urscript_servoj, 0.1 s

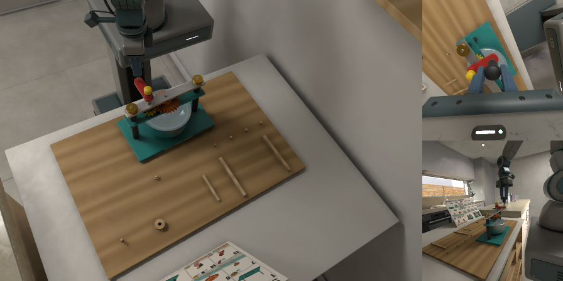R joints -5 -2 -30 133 -1 47 88, 346 -137 264, 3 0 -100, -92 39 -2, 28. Torso joints 579. Base. Camera 927 -333 954, -38 33 -87, 50 86 11
servoj([-0.0838, -0.0428, -0.5251, 2.3288, -0.0152, 0.8257, 1.5374])
rq_move(189)
set_torso([0.579])
set_base([0.000, 0.000, 0.0000])

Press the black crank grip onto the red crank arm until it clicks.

servoj([-0.0830, -0.0324, -0.5265, 2.3297, -0.0081, 0.8157, 1.5303])
rq_move(255)
set_base([0.000, 0.000, 0.0001])
